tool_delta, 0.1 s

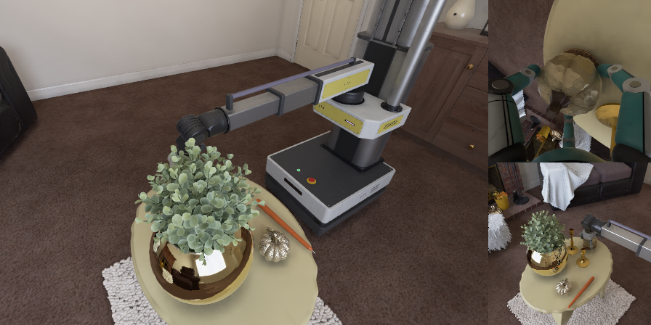R -207 648 680, -32 93 16, 37 28 -89, 98, tips 0 -59 147, 49 26 147, -50 26 147. Camera 1198, 3 64 77, 100 -5 0

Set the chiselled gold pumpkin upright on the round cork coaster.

R500500500500500500492t500501500i498500500m502499500
